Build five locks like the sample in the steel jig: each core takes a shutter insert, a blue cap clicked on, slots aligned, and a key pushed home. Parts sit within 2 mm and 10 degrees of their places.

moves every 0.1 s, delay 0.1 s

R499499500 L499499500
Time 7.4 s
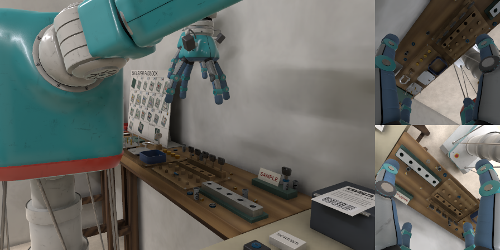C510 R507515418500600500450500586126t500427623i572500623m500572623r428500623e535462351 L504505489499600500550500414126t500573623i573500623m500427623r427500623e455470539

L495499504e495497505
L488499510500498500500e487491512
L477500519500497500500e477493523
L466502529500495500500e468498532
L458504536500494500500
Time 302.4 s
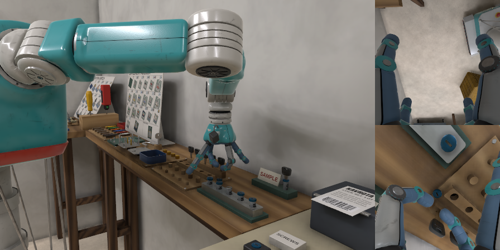C510 R522566450500600500449500586018t500484610i594500611m500515609r407500612e513492382 L322516567500600499597500474126t500573623i573500623m500427623r427500623e266460521

R500518499500497500500i502500498r497500497
R499513499
R499506500r497500497
Ri502500498
hold
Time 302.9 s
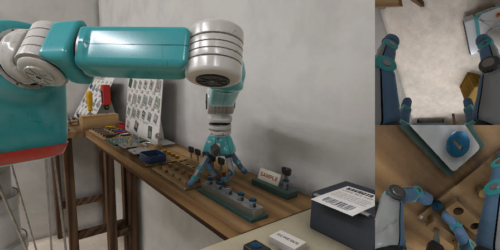C510 R522573450500600500446500584022t500482611i593500611m500518611r408500612e513495383 L322516567500600499597500474126t500573623i573500623m500427623r427500623e266460521

R500499499t500505500i503500497m500496501r496500496
hold
Rt500505499m500495500
Rt500505500m500495500
Rt500505500m500495500
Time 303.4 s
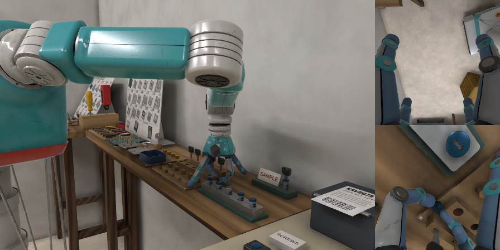C510 R522573450500600500446500584013t500487611i593500612m500514611r408500612e513495383 L322516567500600499597500474126t500573623i573500623m500427623r427500623e266460521

Rt500500499m500498499
Rt500502497i502500499m500495496r498500498
Ri499500501m500494495r501500501
Rt500504498i497500503r503500502
Ri495500504m500494497r503500502
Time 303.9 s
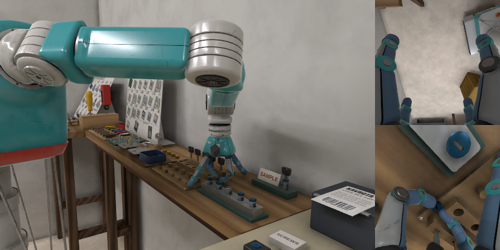C510 R522573450500600500446500584012t500488611i593500611m500513611r409500613e513495383 L322516567500600499597500474126t500573623i573500623m500427623r427500623e266460521

Ri495500504r503500502
Rr505500503
Rr505500504
hold
Ri496500503r504500502
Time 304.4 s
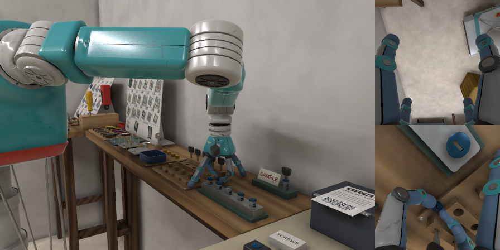C510 R522573450500600499446500584011t500488611i591500613m500513611r415500617e513495383 L322516567500600499597500474126t500573623i573500623m500427623r427500623e266460521

Rr499500499
hold
R500499500r502500501
R500497500e500496500
R500493499e500492499
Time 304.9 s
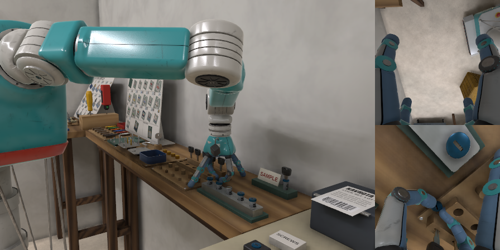C510 R522573450500600499446500584011t500488611i590500614m500513611r415500617e513494383 L322516567500600499597500474126t500573623i573500623m500427623r427500623e266460521

R500485496500498499500r503500502e499490495
R500478491499495498500
R500478480498490496500
R499483470496486495500
R500485465495485494500
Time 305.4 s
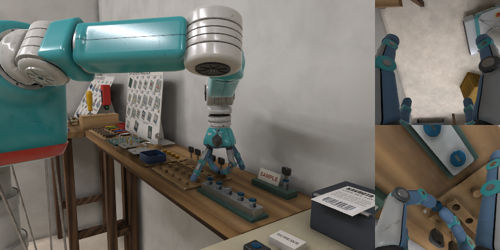C510 R523566443504600497438505578011t500488611i587500616m500513611r419500619e511487376 L322516567500600499597500474126t500573623i573500623m500427623r427500623e266460521

R500486464495484494500
R500486464494484495500
R500487464493484495500
R500491466493485495500
R499497470494486496500
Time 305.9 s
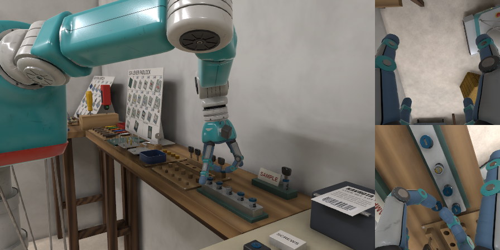C510 R523559424517598490419520556011t500488611i587500616m500513611r419500620e504478363 L322516567500600499597500474126t500573623i573500623m500427623r427500623e266460521

R499503481495490497500
R500507493497495498500
R500505500
hold
hold
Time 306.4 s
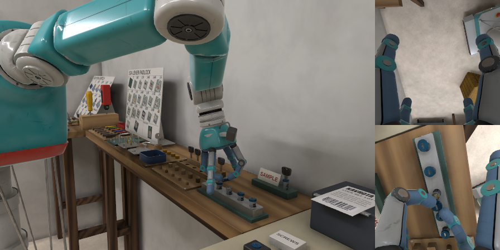C510 R523561418522597486414526544011t500488611i587500616m500513611r419500620e503477361 L322516567500600499597500474126t500573623i573500623m500427623r427500623e266460521

hold
R501503499499500501500
R502507498498501501500
R502507497
R502504498
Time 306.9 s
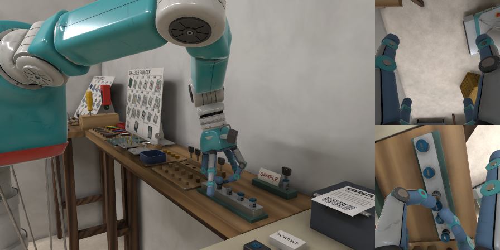C510 R524564417521596484414526544011t500488611i587500616m500513611r419500620e504479362 L322516567500600499597500474126t500573623i573500623m500427623r427500623e266460521

R502502499
R502501499
hold
R501499499501500501500
R502499498503500506500
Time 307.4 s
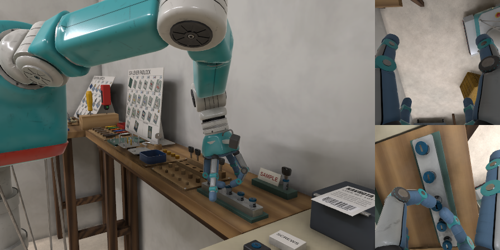C510 R525565417521597485414525545011t500488611i587500616m500513611r419500620e504479362 L322516567500600499597500474126t500573623i573500623m500427623r427500623e266460521

R502499498505500512500
R502500498507500515500
R501500498507500514500
R500500499505500508500
R500501499
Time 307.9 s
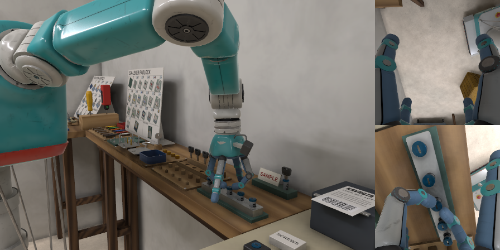C510 R525566416500600495411503546011t500488611i587500616m500513611r419500620e503478360 L322516567500600499597500474126t500573623i573500623m500427623r427500623e266460521

R500502499
R500503499
R499503499
hold
hold
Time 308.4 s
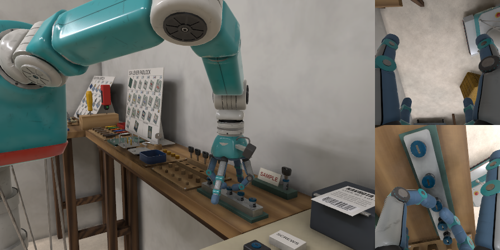C510 R525566416500600496411502546011t500488611i587500616m500513610r419500620e503478360 L322516567500600499597500474126t500573623i573500623m500427623r427500623e266460521

R500502499
hold
hold
R500500499t500502499m500497499
R500498499t500501500m500499500
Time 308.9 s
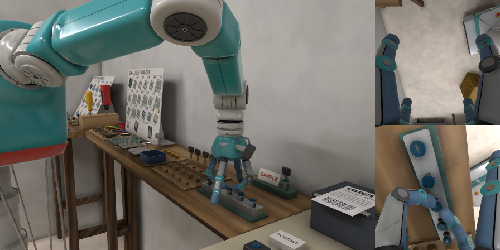C510 R525566416500600496411502546011t500488611i587500616m500513610r419500620e503478360 L322516567500600499597500474126t500573623i573500623m500427623r427500623e266460521

R500497499t500498500m500501500
Rt500497500m500503500
R499495500t500495500m500504500
R500494500t500493500i503500498m500506500r496500497
R500495500t500494500i505500496m500505500r491500494
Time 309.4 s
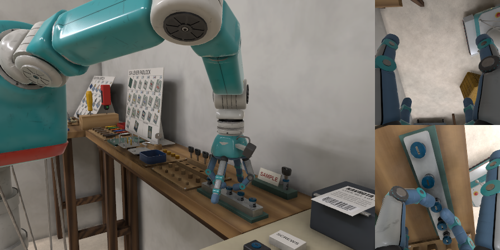C510 R525565416500600495411502546018t500485611i587500616m500516611r419500620e502477360 L322516567500600499597500474126t500573623i573500623m500427623r427500623e266460521

Ri507500494r490500493
Ri506500495r489500492
Ri506500495r492500494
Ri506500495
R500495500i503500497r497500497
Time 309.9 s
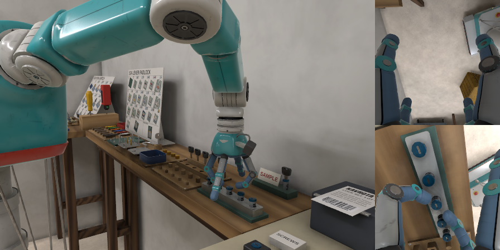C510 R525565416500600495411502546027t500480611i593500611m500520611r406500610e502477360 L322516567500600499597500474126t500573623i573500623m500427623r427500623e266460521

R500491502i502500498r499500499
R500486511502498500500
R499483519503496500500r497500497
R499485523503496500500r497500497
R499488521502496500500
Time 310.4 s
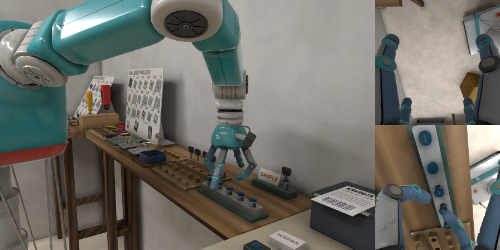C510 R525559422500600498409501542027t500479611i596500609m500520611r406500610e503477361 L322516567500600499597500474126t500573623i573500623m500427623r427500623e266460521

R499493512
R500497504501499500500r498500498
hold
hold
R500498499m500501501r497500497
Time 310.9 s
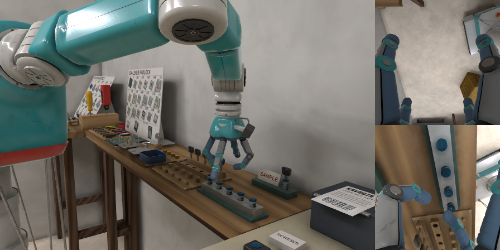C510 R525557426500600500408500540027t500479611i596500609m500520611r406500611e504478363 L322516567500600499597500474126t500573623i573500623m500427623r427500623e266460521

Rt500494506i497500503m500507506r500500499
Rt500482511i490500507m500523513r508500505
Rt500463513i482500512m500536513r516500510
Rt500458508i480500512m500542508r518500510
Rt500466501i485500508m500531501r513500506
Rt500480498m500521498r506500502
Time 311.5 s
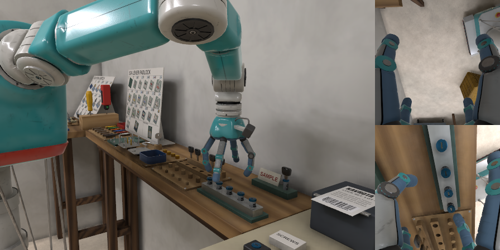C510 R525557426500600500408500540114t500436625i577500621m500563626r427500624e504477363 L322516567500600499597500474126t500573623i573500623m500427623r427500623e266460521

Rr500500499
Rr497500498
Rt500504499i495500500m500497499r500500497
R500498502t500512500i487500501m500488500r508500497
R499497507t500512500i488500500
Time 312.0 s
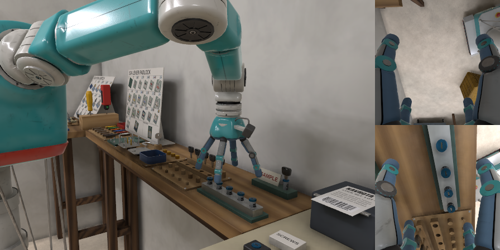C510 R525557426500600500408500540126t500430623i570500623m500570624r432500626e504478363 L322516567500600499597500474126t500573623i573500623m500427623r427500623e266460521

R499494516500498500500t500511500i489500500m500490499
R500491526500496500500t500507499i490500499m500490499r508500498
R500488538500494500500t500505500i489500500m500489500r510500500e514509527
R499487546500492500500t500505500i488500500m500488500r511500500e516510536
R498488549500491500500t500506500i488500500m500488500r512500500
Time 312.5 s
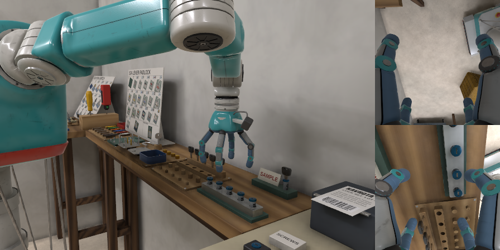C510 R524554440500600500406500533095t500444623i553500623m500553623r446500623e510482374 L322516567500600499597500474126t500573623i573500623m500427623r427500623e266460521

R498491546500492500500t500507500i488500500m500488500r511500500
R499498531500494500500t500508500i488500500m500488500r512500500
R499504514t500508500i488500500m500488500r512500500
R499504503t500508500i488500500m500488500r512500500
Rt500509500i488500500m500488500r512500500
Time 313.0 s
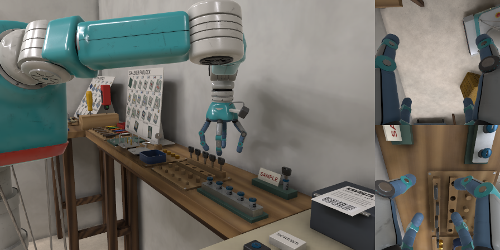C510 R524553456499600500403499523068t500455623i536500623m500536623r462500623e514486387 L322516567500600499597500474126t500573623i573500623m500427623r427500623e266460521

R500499500t500512500i488500500m500487500r512500500
R500499500500499500500t500512500i489500500m500489500r513500500
Rt500512500i494500500m500494500r506500500
Rt500512500i495500500m500495500r506500500
Rt500503499i495500498m500494498r505500498
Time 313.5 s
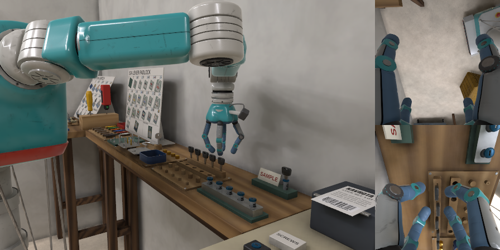C510 R524553456499600500403499522037t500471623i522500623m500522624r477500624e514486387 L322516567500600499597500474126t500573623i573500623m500427623r427500623e266460521

Rt500510496i483500492m500483492r518500492
Rt500504499i498500499m500498499r502500499
R500501499t500509497i491500496m500491496r509500496
R500506500500501499500t500498502i508500504m500508504r492500504
R499512500t500499501i501500501m500501501r499500501
